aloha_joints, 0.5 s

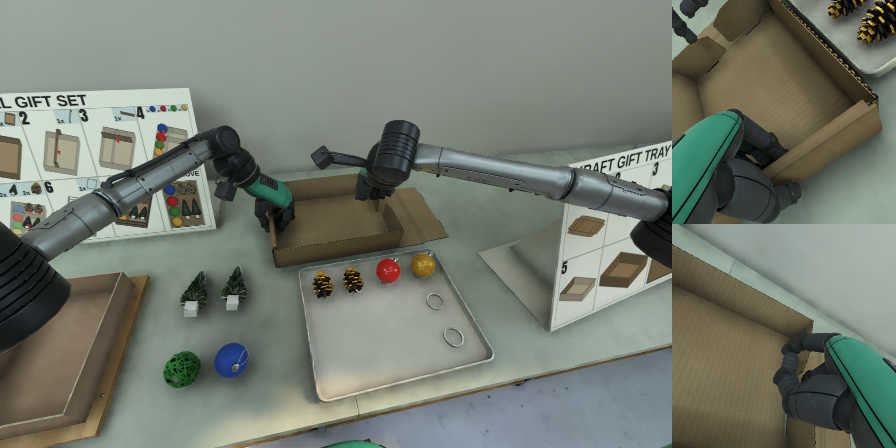R joints 82 55 -82 113 -135 80 -103, 539 -195 94, -1 0 -100, 96 -28 -1, 0, tips 32 78 94, 29 109 121, 5 41 64, -10 38 59, -22 38 54. L joints 81 10 -78 47 95 -71 -60, 593 2 22, 0 17 -99, 3 99 17, 5, tips 15 -37 124, 21 -57 126, 4 -57 125, -13 -56 121, -28 -54 109. Torso joints 231. Base. Head -14 38. Camera 144 -18 483, 67 -19 -72, -24 -97 4
[1.415, 0.168, -1.357, 0.823, 1.659, -1.233, -1.051, 0.06, 0.015, -0.037, 0.124, 0.021, -0.057, 0.126, 0.004, -0.057, 0.125, -0.013, -0.056, 0.121, -0.028, -0.054, 0.109, 1.434, 0.957, -1.423, 1.970, -2.362, 1.397, -1.794, 0.00, 0.032, 0.078, 0.094, 0.029, 0.109, 0.121, 0.005, 0.041, 0.064, -0.010, 0.038, 0.059, -0.022, 0.038, 0.054, 0.231, 0.000, 0.000, 0.000, -0.243, 0.664]

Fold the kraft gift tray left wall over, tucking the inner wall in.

[1.413, 0.175, -1.355, 0.830, 1.661, -1.232, -1.053, 0.00, 0.017, -0.052, 0.119, 0.021, -0.048, 0.123, 0.004, -0.055, 0.124, -0.013, -0.055, 0.120, -0.028, -0.054, 0.109, 1.437, 0.948, -1.425, 1.969, -2.365, 1.406, -1.790, 0.00, 0.033, 0.078, 0.094, 0.028, 0.110, 0.121, 0.005, 0.041, 0.064, -0.010, 0.037, 0.059, -0.022, 0.038, 0.054, 0.231, 0.000, 0.031, 0.000, -0.242, 0.664]
